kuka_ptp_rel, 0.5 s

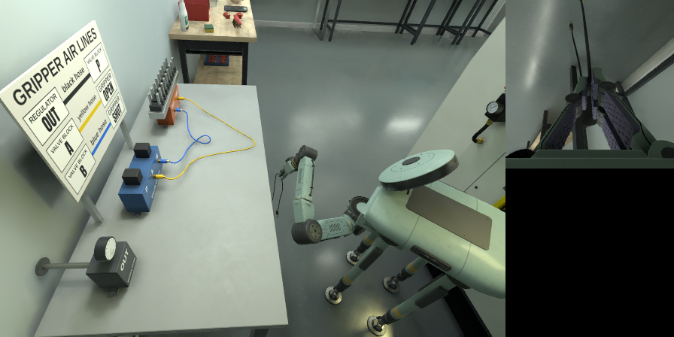R joints -71 109 56 122 -103 -94 -39, 654 27 553, 42 2 -91, 29 95 15, 4. Torso joints 103. Base. Camera 246 875 1536, 41 -57 -71, -78 -63 6

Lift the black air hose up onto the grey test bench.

PTP_REL {A1 -0.10, A2 -0.08, A3 0.27, A4 0.29, A5 0.17, A6 0.29, A7 -0.11}
GRIP(0.0)
SET_torso({t1 32.1})
